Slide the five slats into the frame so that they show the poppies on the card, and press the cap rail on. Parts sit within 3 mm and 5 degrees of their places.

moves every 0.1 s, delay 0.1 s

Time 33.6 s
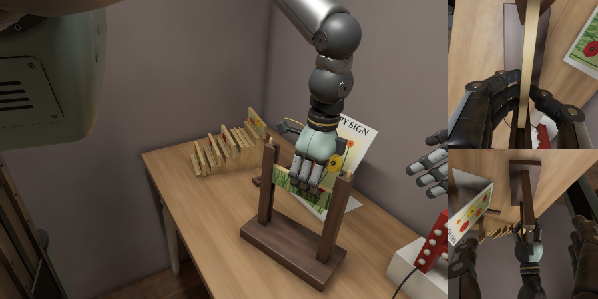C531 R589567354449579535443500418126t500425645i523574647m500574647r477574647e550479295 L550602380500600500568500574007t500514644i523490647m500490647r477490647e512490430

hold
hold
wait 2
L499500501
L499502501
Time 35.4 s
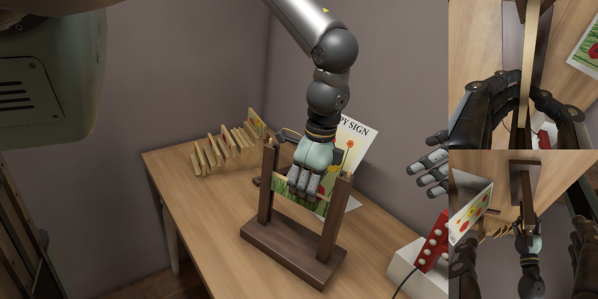C531 R590567354449579535443500418126t500425645i523574647m500574647r477574647e550479295 L550608380501600500568499574007t500515645i523490647m500490647r477490647e512494429

L498506501
L498506502
L498505502
L498505501
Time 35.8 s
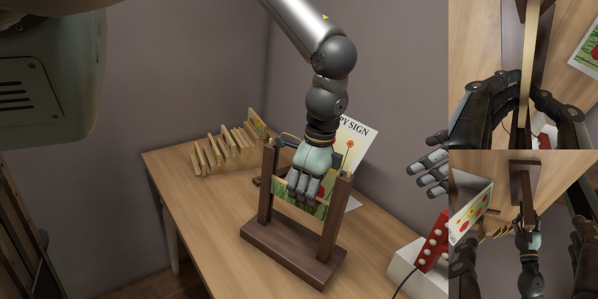C531 R590567354449579535443500418126t500425645i523574647m500574647r477574647e550479295 L550610380501600500568499574007t500514645i523490647m500490647r477490647e513496429

L498506501
L499506501
L499506501
L498505501
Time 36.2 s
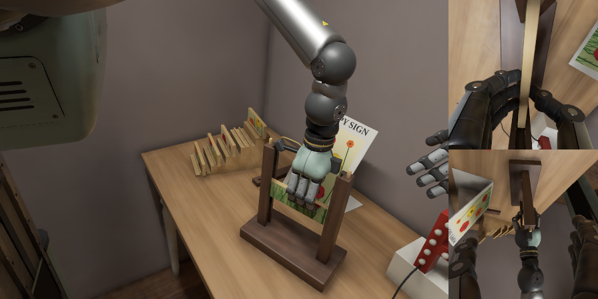C531 R589567354449579535443500418126t500425645i523574647m500574647r477574647e550479295 L550613380500600500568500574007t500514645i523490647m500490647r477490647e513498428

L499505501
L499505501
L498505501
L498505501
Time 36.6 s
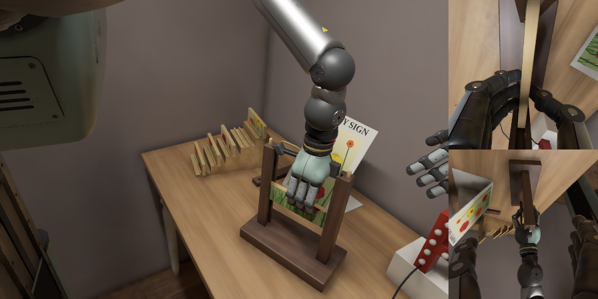C531 R589567354449579535443500418126t500425645i523574647m500574647r477574647e550479295 L550616380500600500568500574007t500515645i523490647m500490647r477490647e513499428

L498505501
L498505501
L498505501
L498505501
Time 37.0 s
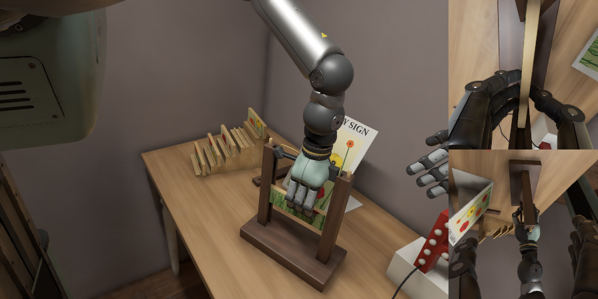C531 R590567354449579535443500418126t500425645i523574647m500574647r477574647e550479295 L550618380501600500568499574007t500515645i523490647m500490647r477490647e513501427

L498505501
L498505501
L498505501
hold
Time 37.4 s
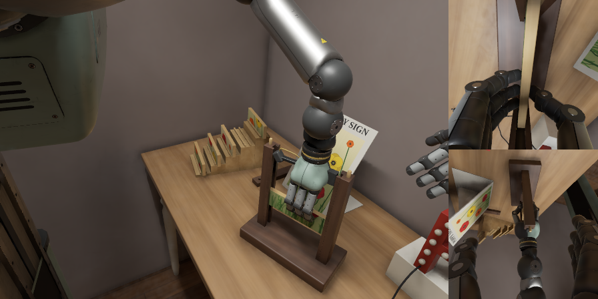C531 R589567354449579535443500418126t500425645i523574647m500574647r477574647e550479295 L550621380501600500568499574007t500515645i523490647m500490647r477490647e513503427

hold
hold
L498501501
L498503500
L498504500
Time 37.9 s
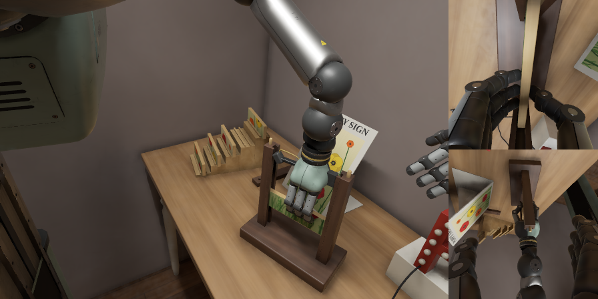C531 R589567354449579535443500418126t500425645i523574647m500574647r477574647e550479295 L550621380501600500568499574007t500515645i523490647m500490647r477490647e513504426

L499504499
L499504499
L499505499
L499505500
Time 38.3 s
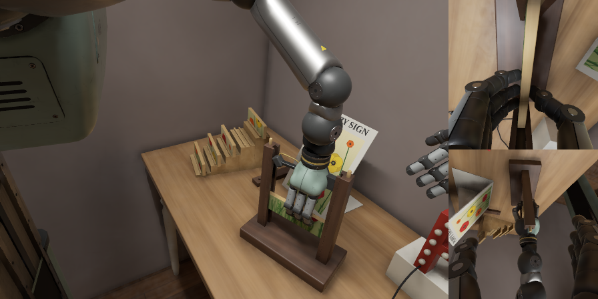C531 R589567354449579535443500418126t500425645i523574647m500574647r477574647e550479295 L550624379500600500568499574007t500515645i523490647m500490647r477490647e513505425

L499505500i500509496m500507498
L499504500
L499504500
L499505500
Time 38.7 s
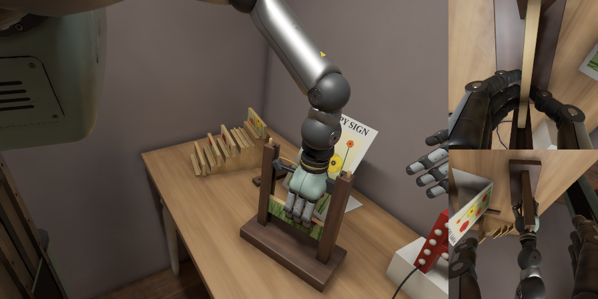C531 R589567354449579535443500418126t500425645i523574647m500574647r477574647e550479295 L550626379500600500567500574007t500515645i523490646m500490647r477490647e513507425

L498505500
L499504500
L500504501
L499504501e502502494
